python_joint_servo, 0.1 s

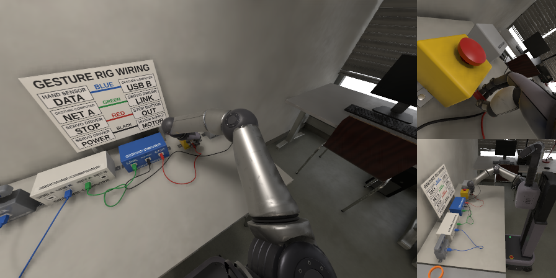R joints 113 24 42 73 92 84 -50, 584 -232 47, 4 0 -100, 2 -100 0, 8, tips 12 29 103, 19 50 105, 6 49 105, -8 37 47. Torso joints 681. Base. Camera 120 -44 559, 62 -37 -69, -51 -86 0
arm.servo_j([1.972, 0.414, 0.738, 1.267, 1.610, 1.467, -0.864])
arm.gripper.move(0.008)
arm.move_thumb(0.012, 0.029, 0.103)
arm.move_index(0.019, 0.050, 0.105)
arm.move_middle(0.006, 0.049, 0.105)
arm.move_ring(-0.008, 0.037, 0.047)
torso.move(0.681)
base.move(0.000, 0.000, 0.000)

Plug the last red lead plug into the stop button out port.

arm.servo_j([1.951, 0.389, 0.747, 1.201, 1.617, 1.467, -0.899])
arm.gripper.move(0.000)
arm.move_thumb(0.014, 0.052, 0.094)
arm.move_index(0.018, 0.038, 0.101)
arm.move_middle(0.004, 0.037, 0.099)
